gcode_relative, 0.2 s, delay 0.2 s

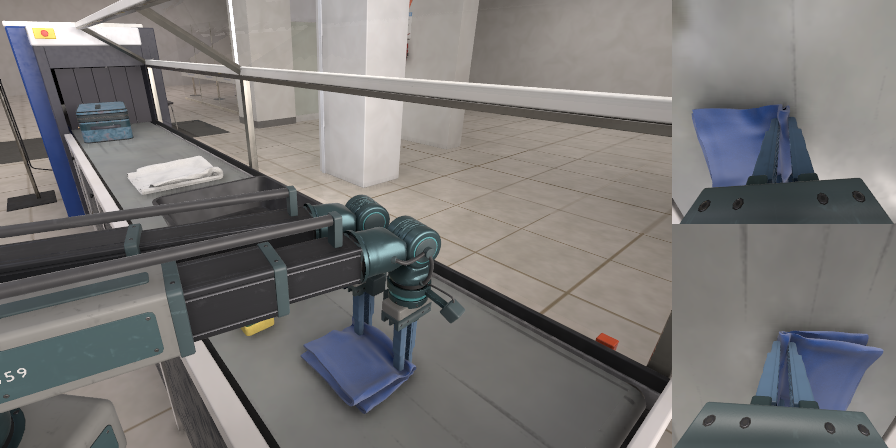R 381 -656 22, 0 -1 -100, -72 69 0, 10. L 463 -579 23, -1 0 -100, 73 -69 0, 12. Camera -139 -611 529, 90 13 -42, 13 -99 -1

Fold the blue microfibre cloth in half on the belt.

T1 G91 G1 X0.0 Y0.0 Z0.0 A0.0 B0.0 C0.0 S7.3
T2 G91 G1 X-1.2 Y0.9 Z-0.1 A0.0 B0.0 C0.0 S8.0
